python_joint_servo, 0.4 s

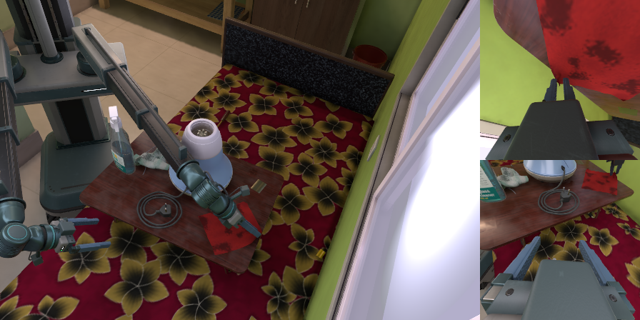R joints -8 217 236 51 -98 -96, 841 124 272, -24 75 -62, 96 30 -1, 80. L joints 18 234 236 -35 -63 -86, 946 585 246, 28 63 -73, -91 -7 -41, 12. Torso joints 472. Camera 1436 264 1245, -60 28 -75, 31 94 10
right.servo_j([-0.135, 0.217, 0.236, 0.898, -1.704, -1.668])
right.gripper.move(0.080)
left.servo_j([0.309, 0.234, 0.236, -0.615, -1.098, -1.504])
left.gripper.move(0.012)
torso.move(0.472)

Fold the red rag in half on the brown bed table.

right.servo_j([-0.135, 0.217, 0.236, 0.896, -1.704, -1.669])
left.gripper.move(0.016)
torso.move(0.479)
